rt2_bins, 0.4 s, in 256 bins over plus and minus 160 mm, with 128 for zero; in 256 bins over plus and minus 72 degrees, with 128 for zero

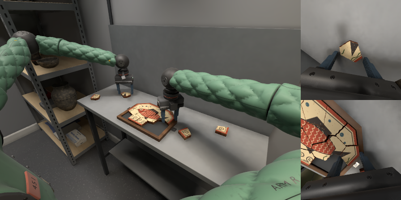R 668 -96 854, 0 0 -100, 79 -62 0, 52. L 754 303 841, 0 0 -100, -58 82 0, 78. Base. Camera 186 -370 1286, 67 54 -51, 62 -79 -2

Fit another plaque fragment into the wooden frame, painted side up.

0 128 129 124 128 128 128 157 128 128 128 128 128 128 74 128 128 128
